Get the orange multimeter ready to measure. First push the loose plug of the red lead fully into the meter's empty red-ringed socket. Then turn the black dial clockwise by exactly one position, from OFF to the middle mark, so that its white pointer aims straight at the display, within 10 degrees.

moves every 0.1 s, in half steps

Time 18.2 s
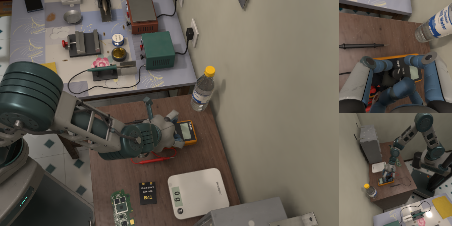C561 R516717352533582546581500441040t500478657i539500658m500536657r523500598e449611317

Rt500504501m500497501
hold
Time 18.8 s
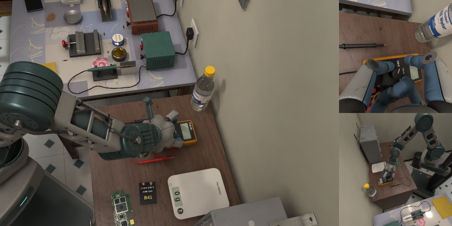C561 R516717352533582546581500441029t500484659i539500658m500532659r523500598e449611317

Rt500505499m500496500
Rt500504498m500495499
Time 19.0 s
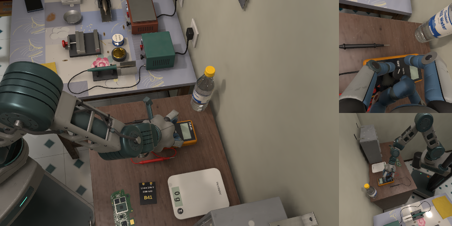C561 R516717352533582546581500441026t500486659i539500658m500531659r523500598e449611317

Rt500506497m500495499
Rt500507497m500495499
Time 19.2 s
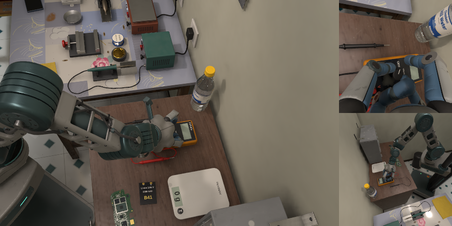C561 R516717352533582546581500441022t500488658i539500658m500529659r523500598e449611317

Rt500507496m500494498
Rt500507496m500493498
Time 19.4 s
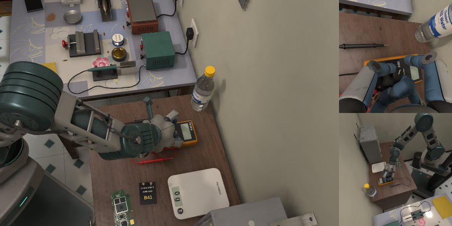C561 R516717352533582546581500441021t500489657i539500658m500529659r523500598e449611317

hold
R500498500500508500500
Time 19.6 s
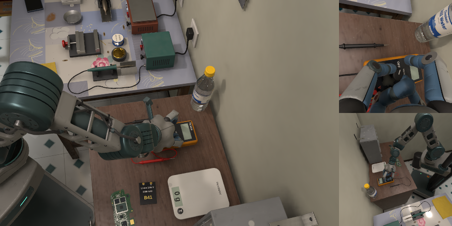C561 R516717352534582546581500441021t500489657i539500658m500529659r523500598e449611317

R499498501500522500500t500505498
R498498504500532500500t500504499m500493498
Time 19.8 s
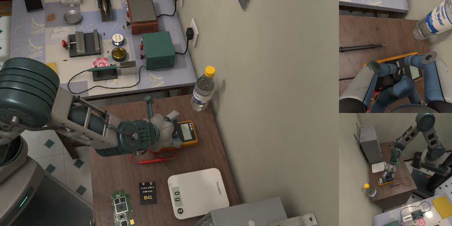C561 R517717352538582543575500433021t500490657i539500658m500530659r523500598e447610318

R498498504500536500500
R498500504500538500500
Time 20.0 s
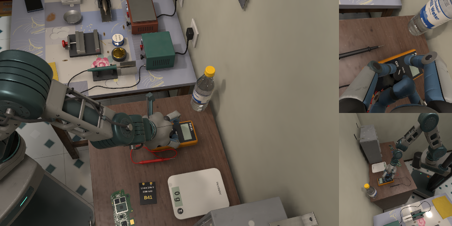C561 R517717352543582538565501424021t500490657i539500658m500530659r523500598e444609321

R498500504499538499500
R498500504499538499500
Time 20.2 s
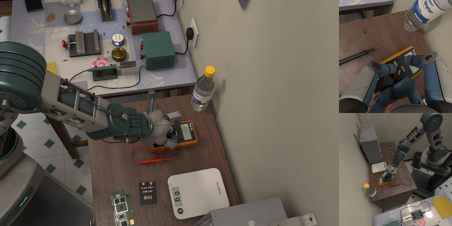C561 R517717353548582531554500416021t500490657i539500658m500530659r523500598e441609325

R498500504500538500500
R501500504500538500500
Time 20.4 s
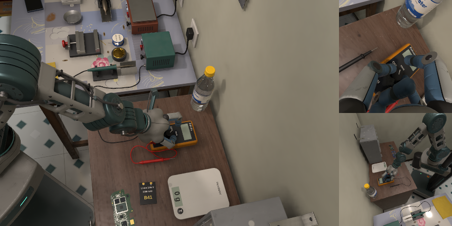C561 R517717353552582524542501409021t500490657i539500658m500530659r523500598e439608328

R501500504500538500500
R501500504497538500500
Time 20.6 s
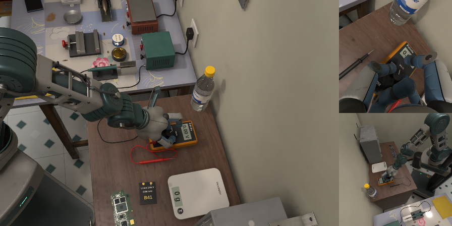C561 R517717353555582517529501404021t500490657i539500658m500530659r523500598e437608332

R501500504497538500500
R501500504500538500500
